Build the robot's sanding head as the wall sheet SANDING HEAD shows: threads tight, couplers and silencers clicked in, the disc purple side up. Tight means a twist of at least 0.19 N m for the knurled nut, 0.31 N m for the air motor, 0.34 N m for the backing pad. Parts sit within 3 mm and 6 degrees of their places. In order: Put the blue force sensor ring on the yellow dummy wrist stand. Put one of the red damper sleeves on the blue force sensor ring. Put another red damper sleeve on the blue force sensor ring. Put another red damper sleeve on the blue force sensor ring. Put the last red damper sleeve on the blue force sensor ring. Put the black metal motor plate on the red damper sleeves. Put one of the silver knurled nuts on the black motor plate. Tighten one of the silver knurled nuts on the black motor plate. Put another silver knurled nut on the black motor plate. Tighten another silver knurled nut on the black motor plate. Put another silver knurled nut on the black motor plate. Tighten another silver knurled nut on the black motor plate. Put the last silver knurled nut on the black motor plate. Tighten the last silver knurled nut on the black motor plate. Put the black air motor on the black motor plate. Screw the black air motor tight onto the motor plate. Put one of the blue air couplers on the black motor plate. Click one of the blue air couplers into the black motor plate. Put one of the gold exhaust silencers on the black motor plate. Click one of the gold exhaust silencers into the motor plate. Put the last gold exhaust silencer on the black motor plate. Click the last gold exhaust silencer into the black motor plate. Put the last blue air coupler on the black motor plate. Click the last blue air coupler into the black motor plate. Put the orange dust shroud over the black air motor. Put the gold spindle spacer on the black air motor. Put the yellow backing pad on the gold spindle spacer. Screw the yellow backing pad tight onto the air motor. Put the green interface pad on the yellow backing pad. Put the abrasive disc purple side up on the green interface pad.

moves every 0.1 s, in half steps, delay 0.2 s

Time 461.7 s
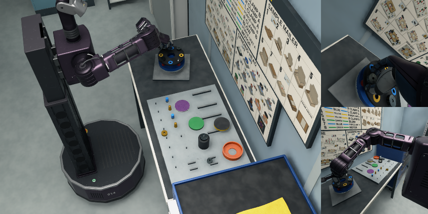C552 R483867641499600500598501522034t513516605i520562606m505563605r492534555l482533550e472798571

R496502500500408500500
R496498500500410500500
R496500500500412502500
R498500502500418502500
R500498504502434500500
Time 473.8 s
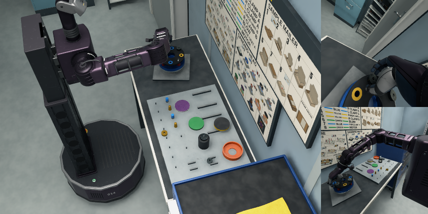C552 R483867641500600500510500599035t512516605i520563606m506563605r492534555l482533550e477797556

Rt500506500i500494500m500495500
hold
Rt500506500i500494500m500495500
Rt500506500i500494500m500495500
Rt500501500i500494500m500495500
Ri500494499m500495500
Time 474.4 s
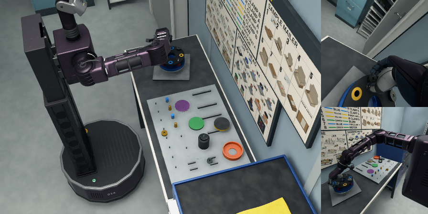C552 R483867641500600500510500599023t512521605i520556606m506558605r492534555l482533550e477797556

R498500502500504500500t500505499i499498500m500499500
R498500500498518500500t501513497i499496499m499497499r500500499l500500499
R498500498498536500500t502520494i498493497m499494497r500500497l500500498e495480510
R498500500498556500500t503521493i498491496m499492496l501500498e498500506
R500500502500572500500t503519494r500500498l501500498e499514508
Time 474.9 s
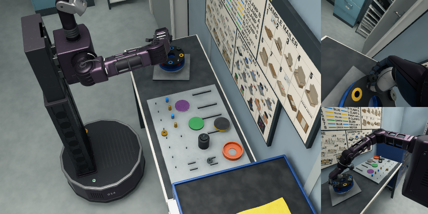C552 R483867641500600500515500599019t512522605i520553606m505555606r492534555l482533550e477796557

R500498502502580500500i498490497r500500498l501500498
R500498502502580500500r500500498l500500498
R500498502500580500500r500500498l500500498
R500498500500578500500
R500498500500578498500r500500498l500500498
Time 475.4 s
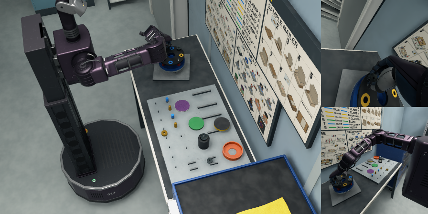C552 R483867641499600500573501568017t512524605i520553605m504555605r492534551l483533546e475798563

R500498498500580498500e482520553
R500500498498580500500e473502562
R500500498498580500500t502519494r500501499l500501499e460466571
R498498496498578500500e447446580
R498498496500574498500e444454576
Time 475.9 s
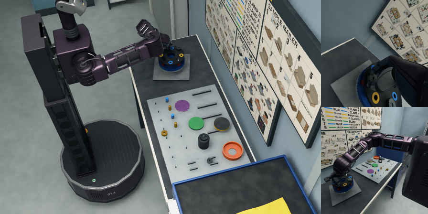C552 R483867641499600500600501506017t512524605i520553605m504554604r492534549l482533544e469798578

R498498496500560500500e451472558
R498498496500542500500t501519494m501493498r500501499l500501500e464484541
R498498496498522500500e482494521
Re493498507
hold
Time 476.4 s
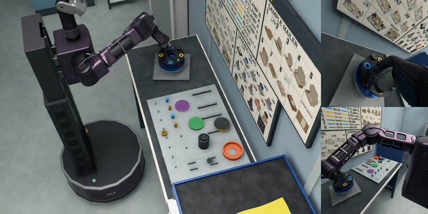C552 R483867641500600501589501455018t513524605i520553606m505554605r492535548l482535543e459791591

hold
Rt500517495m500494498r500501499
Rt500508498i499496499m500497499
Rt500499500i500501500m500501500r500499500
Rt500498500i500503500m500503500r500499501
Rt500496500i500504500m500505500
Rt500493499i500509499m500507500r500500501l500499502
